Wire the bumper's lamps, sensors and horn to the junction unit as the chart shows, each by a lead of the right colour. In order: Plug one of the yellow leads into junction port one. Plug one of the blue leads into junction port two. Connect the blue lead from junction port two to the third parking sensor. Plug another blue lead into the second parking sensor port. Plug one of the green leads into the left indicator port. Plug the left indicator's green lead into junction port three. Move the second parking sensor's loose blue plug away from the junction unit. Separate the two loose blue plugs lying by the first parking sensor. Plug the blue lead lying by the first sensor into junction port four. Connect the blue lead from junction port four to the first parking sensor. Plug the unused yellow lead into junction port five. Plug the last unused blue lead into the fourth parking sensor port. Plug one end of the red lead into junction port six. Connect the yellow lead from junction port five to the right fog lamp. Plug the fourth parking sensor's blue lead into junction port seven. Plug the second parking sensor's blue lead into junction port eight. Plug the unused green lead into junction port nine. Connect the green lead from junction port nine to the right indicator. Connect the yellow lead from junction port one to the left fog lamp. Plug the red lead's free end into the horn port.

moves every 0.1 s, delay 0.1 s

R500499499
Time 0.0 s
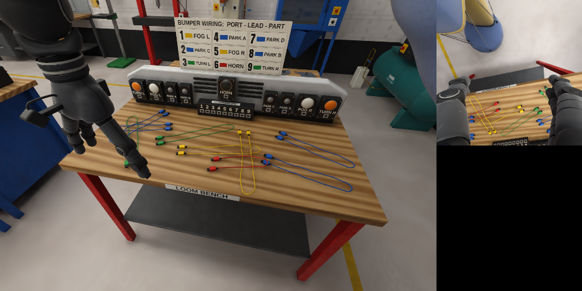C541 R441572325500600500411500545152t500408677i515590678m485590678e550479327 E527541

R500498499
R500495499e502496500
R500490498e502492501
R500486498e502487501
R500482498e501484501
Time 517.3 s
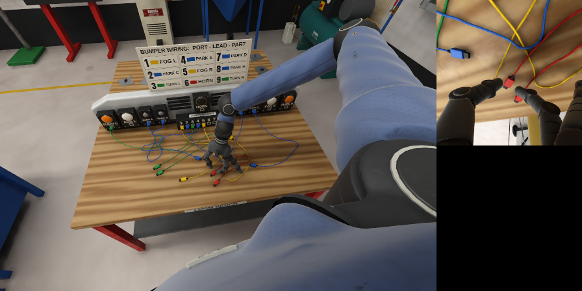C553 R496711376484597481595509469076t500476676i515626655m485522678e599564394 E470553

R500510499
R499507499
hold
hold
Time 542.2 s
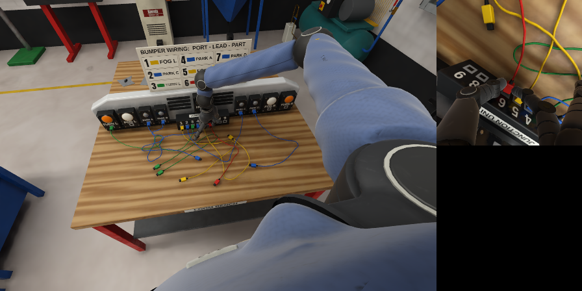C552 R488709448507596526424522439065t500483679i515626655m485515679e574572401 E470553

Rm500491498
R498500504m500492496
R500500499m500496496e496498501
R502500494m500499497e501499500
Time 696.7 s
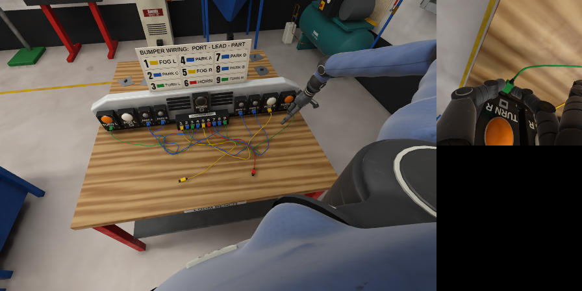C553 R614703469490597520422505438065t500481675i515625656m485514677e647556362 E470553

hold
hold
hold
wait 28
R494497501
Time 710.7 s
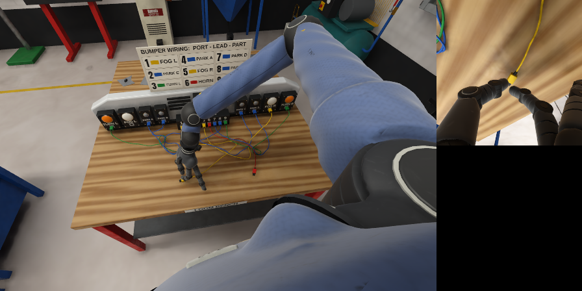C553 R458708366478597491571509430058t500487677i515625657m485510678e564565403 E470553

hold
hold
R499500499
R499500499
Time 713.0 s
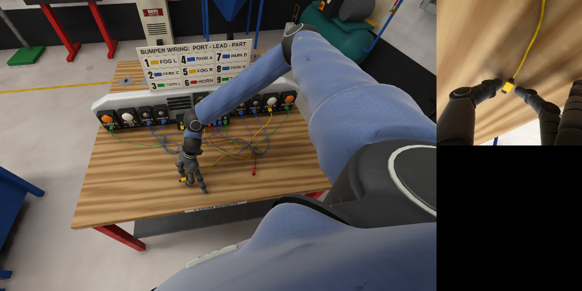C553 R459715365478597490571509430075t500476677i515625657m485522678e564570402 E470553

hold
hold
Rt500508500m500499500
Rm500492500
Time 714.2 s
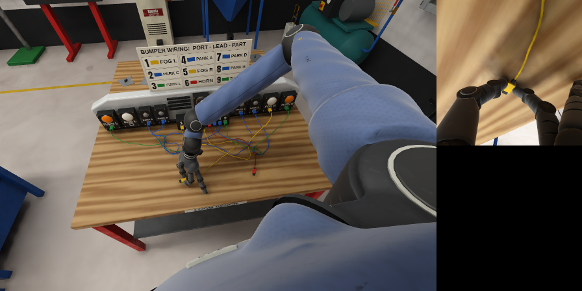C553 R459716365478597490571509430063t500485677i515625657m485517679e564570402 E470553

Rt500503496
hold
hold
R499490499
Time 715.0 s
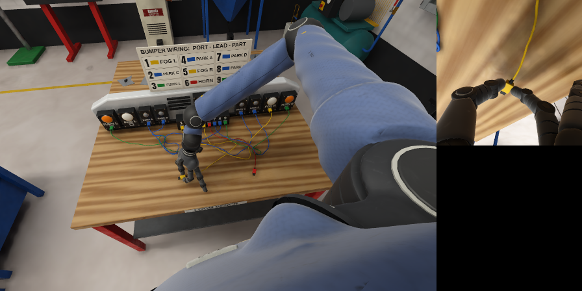C553 R459708365478597491571510430065t500481675i515625657m485513677e565566402 E470553

hold
hold
hold
R492497501500505500500
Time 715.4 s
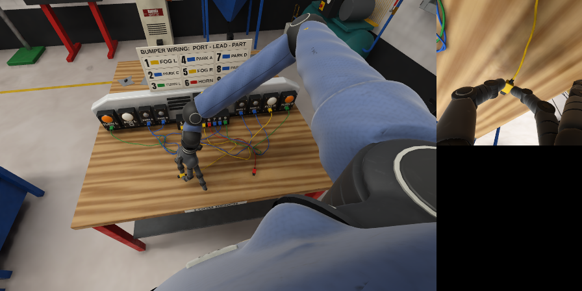C553 R459706365478597490571509430065t500481675i515625657m485513677e566564403 E470553

R484496503500511500500
R478495505500515500500
R475494507500517500500
R473493507500518500500
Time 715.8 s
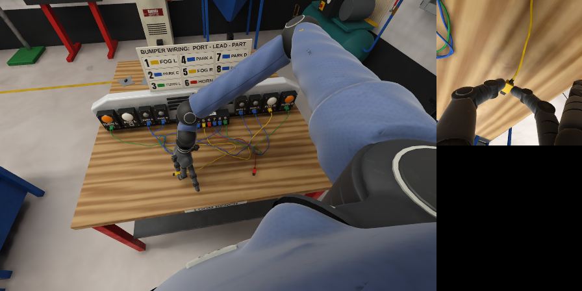C553 R452705367476597494558509419065t500481675i515625657m485513677e562565403 E470553

R474494507500519500500
R474494507501519500500e478502501
R475494506501518500500
R474493506501518500500
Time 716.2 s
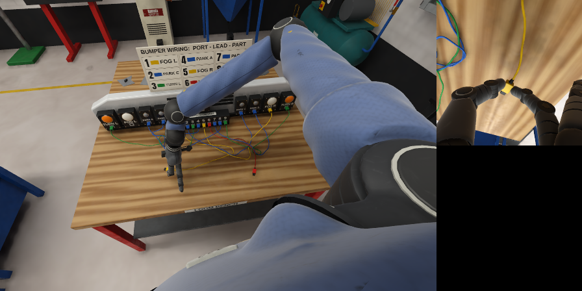C553 R441703371476597501534509406066t500481675i515625657m485513677e553566403 E470553

R474494507500518500500
R474494507500518500500
R473494507501518500500
R473494508501518500500
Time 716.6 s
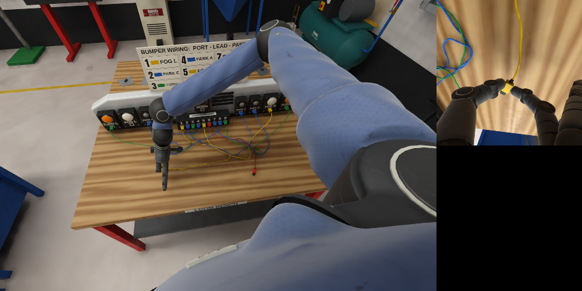C553 R430701375477597507508509401066t500481676i515625657m485513677e543568403 E470553

R473495510500518500500e473501498
R473495512500517500500
R472495513501516500500
R472496513501516500500
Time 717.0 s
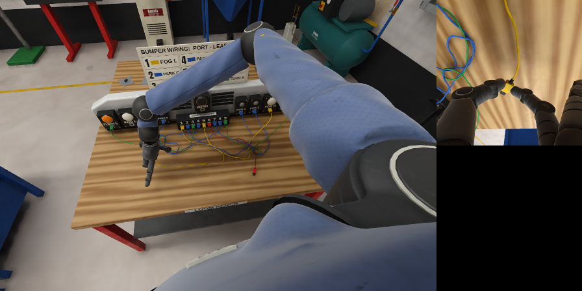C553 R419699380479597512482509402066t500481676i515625657m485513677e532569402 E470553

R472496514501517500500
R473497514501516499500
R472496514500516500500
R472496514500516500500e469503492
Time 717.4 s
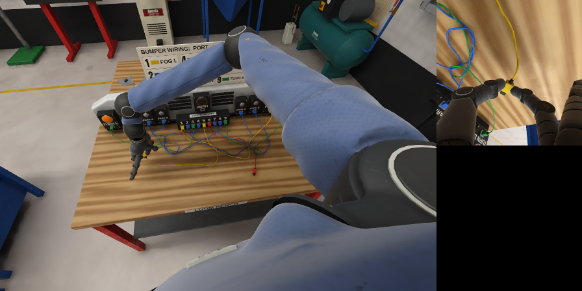C553 R407698386483597517459509409066t500481676i515625657m485513677e519571400 E470553

R472497514501516500500
R471496514501516500500
R472496514501517500500
R473496515501517500500
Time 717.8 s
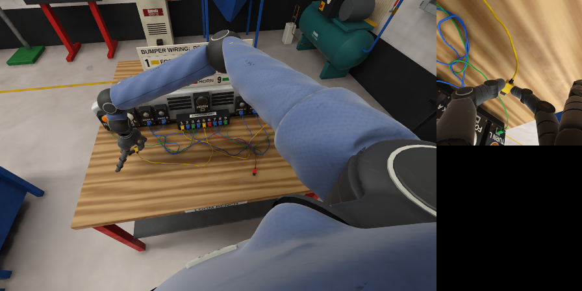C553 R395697393488597520438509422066t500481676i515625657m485513677e506572396 E470553

R473496516501516500500
R476496523500514500500
R480497531500512500500e476501489
R489498542500507501500e485499494
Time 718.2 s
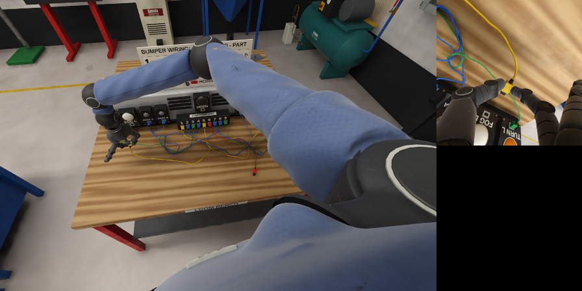C553 R385696403493597522422509438066t500481676i515625657m485513677e494574391 E470553

R496500548500503501500
R500504545
R498508536500500501500
R497511528
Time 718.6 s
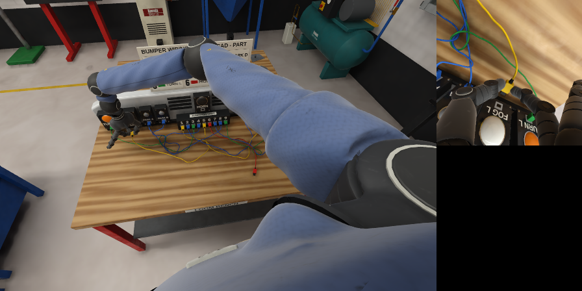C553 R383698421494598521419508442066t500481676i515625657m485513677e489574389 E470553

R496511521
R498507511
hold
hold
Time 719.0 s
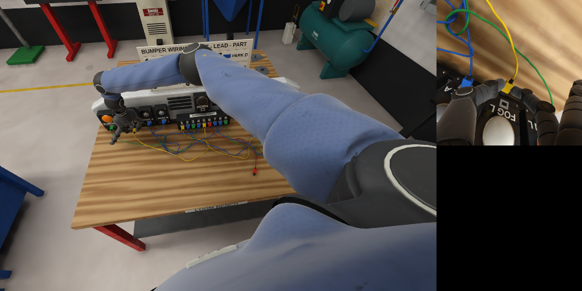C553 R382702430494598521419507441066t500481676i515625657m485513677e486577386 E470553

hold
hold
R500499499
hold
hold
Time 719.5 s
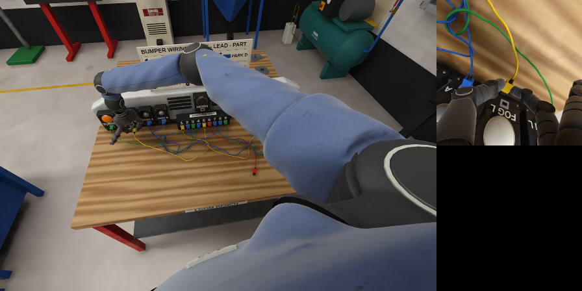C553 R382702430493597521419507441066t500481676i515625657m485513677e486577387 E470553

hold
hold
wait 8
R495498502500500499500
R489498505
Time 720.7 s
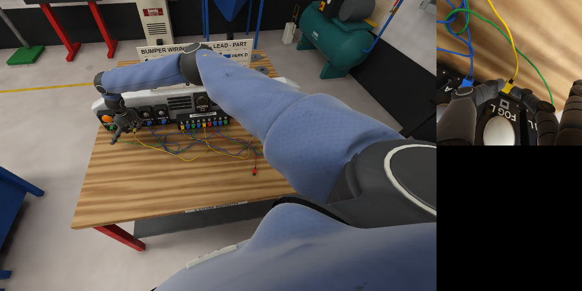C553 R382702430493597521419507441066t500481676i515625657m485513677e486577387 E470553

R485498505500500499500
R487498507500501498500
R491497507
R495497506
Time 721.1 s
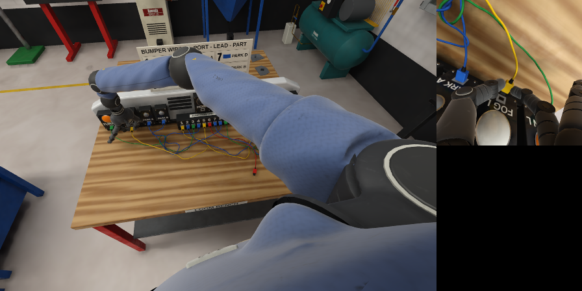C553 R377702433495598521419509442066t500481676i515625657m485513677e477578381 E470553

hold
R500498500
hold
hold
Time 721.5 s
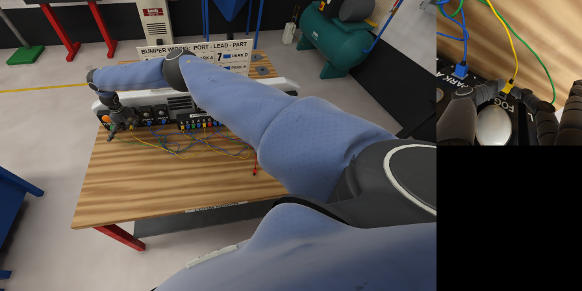C553 R376702435496598521419509442066t500481676i515625657m485513677e475578380 E470553

hold
hold
R500498497
hold
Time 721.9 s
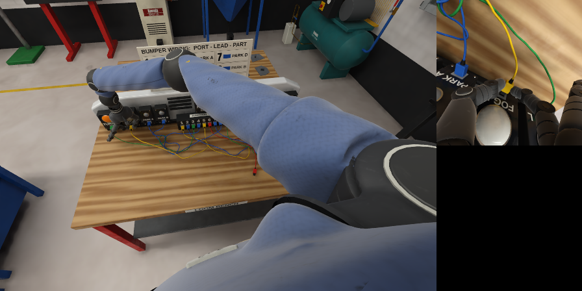C553 R376702435496598521419509442066t500481676i515625657m485513677e475578380 E470553

hold
hold
hold
hold
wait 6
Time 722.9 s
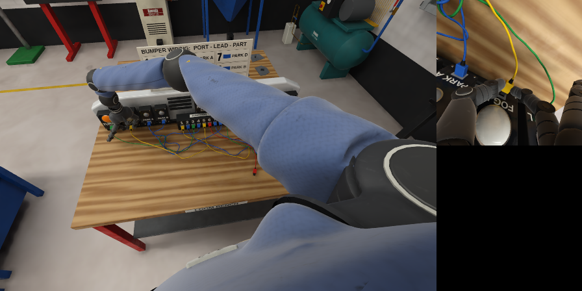C553 R376701435496598521419509442066t500481676i515625657m485513677e475578380 E470553

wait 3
R499498504
R498498510
R498498508499500499500
hold
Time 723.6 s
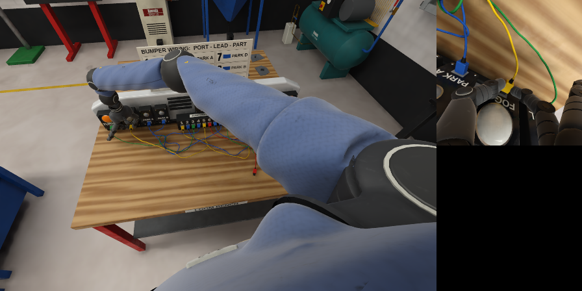C553 R375701437496598521419509442065t500481675i515625657m485513677e473578378 E470553

hold
Rt500505502m500503501
Rt500508502m500504502
Rt500508502m500504502
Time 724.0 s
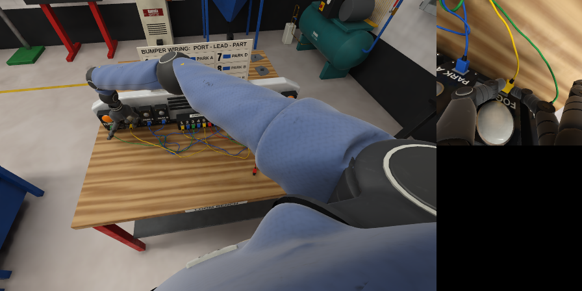C553 R375701438497598520419509442065t500482676i515625657m485514678e471578377 E470553

Rt500509501m500500501
Rt500507499m500496500
Rt500491500m500498498
Rt500492497m500499497
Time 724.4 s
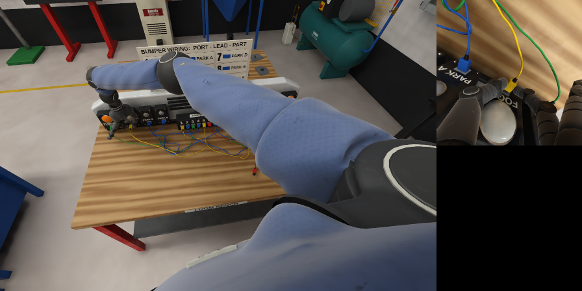C553 R375701438497598520419509442064t500486679i515625657m485519680e470578377 E470553

Rt500492497m500503498
Rt500492497m500502498
Rt500491497m500501500
Rt500488499
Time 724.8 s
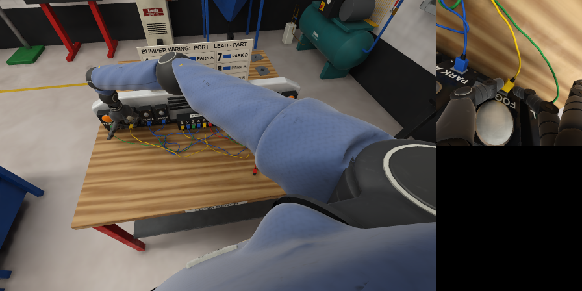C553 R375702438497598520419509442073t500477676i515625657m485520678e471578377 E470553

Rt500483501m500499501
R501498499500500500500t500483504
Rt500492504
Rt500503504
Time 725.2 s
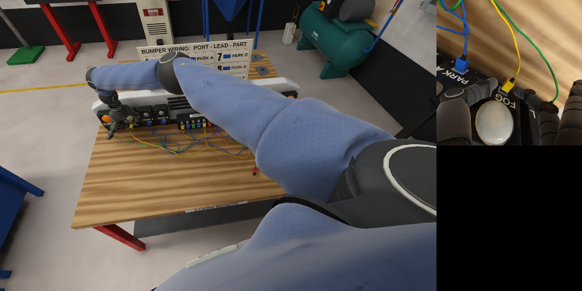C553 R375701438497598521419509442086t500463676i515625657m485519678e471578377 E470553

Rt500507504
Rt500509503
Rt500514500
R499499498t500513496
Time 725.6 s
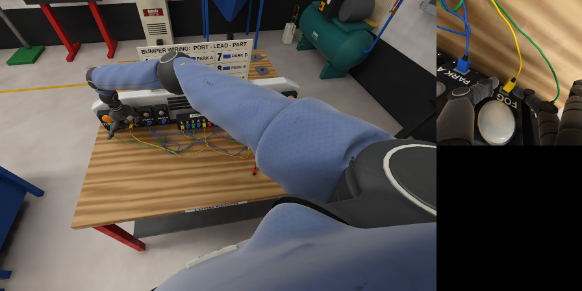C553 R375701438497598521418509443081t500468681i515625657m485519678e471578378 E470553

R500495494t500504496
R501492490500499500500t500492497
R503494487500498500500t500490498
R504500486500496499500t500495499
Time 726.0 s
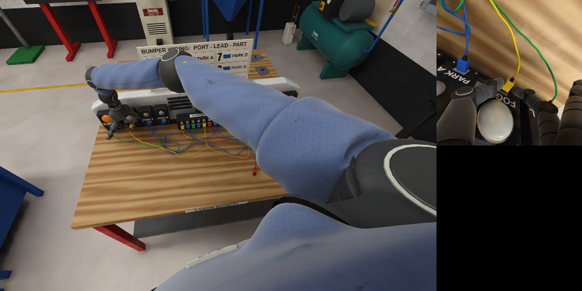C553 R375700436496598521419509442073t500476677i515625657m485519678e473577379 E470553

R502504489501493498500
R500505493501492498500t500502500
R500505495501491498500
R501504495501491498500e495500496
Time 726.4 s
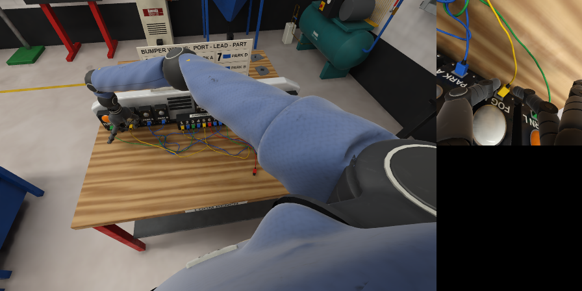C553 R376701433496598521425511435078t500471676i515625657m485519678e475577380 E470553

R501504495502491498500
R501503495502492499500
R501502496501495499500
hold
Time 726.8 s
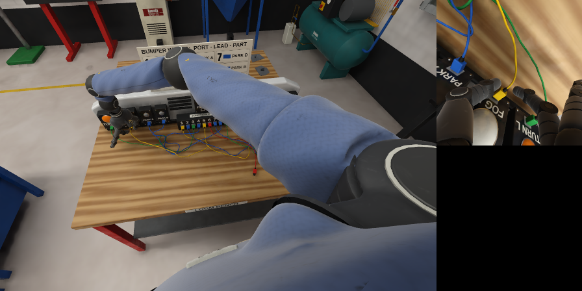C553 R376704431496597523434515426077t500472676i515625657m485519678e475576381 E470553

hold
hold
R500498498t500511500m500492500
Rt500511501
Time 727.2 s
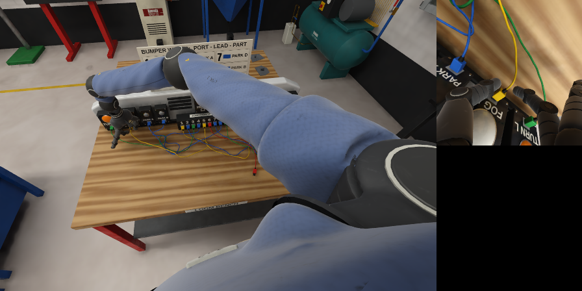C553 R376704431496597523435515425077t500472676i515625657m485519678e475576380 E470553

Rt500511501
Rt500509500
hold
hold
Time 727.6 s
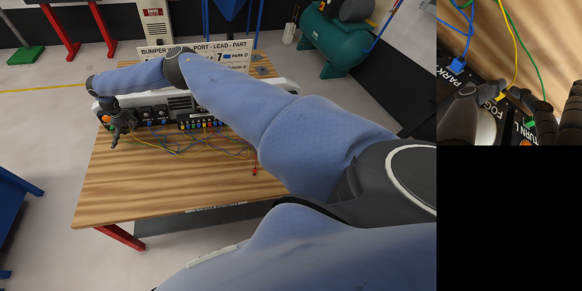C553 R376704431496597523435515425061t500484677i515625657m485511678e475576381 E470553

hold
hold
hold
R500498500i500501499
R501498501
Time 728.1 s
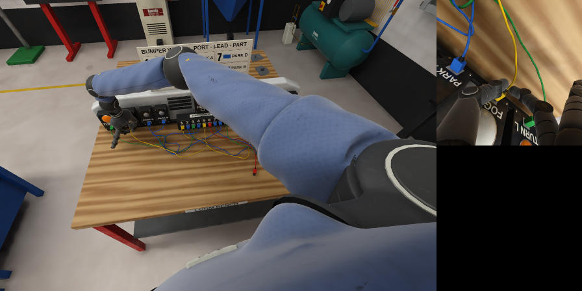C553 R376704431496597523435515425057t500488677i515625657m485511678e475576380 E470553

R501497502
R501497503
R500497508
R499497512t500499500
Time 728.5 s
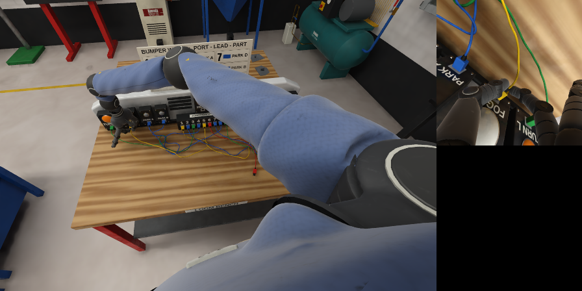C553 R377704433496597523435515425056t500489676i515625657m485511678e475576381 E470553

R499497510t500496501m500498500
R499498506t500492502m500496499
Rt500488503m500494498
Rt500485504m500493497
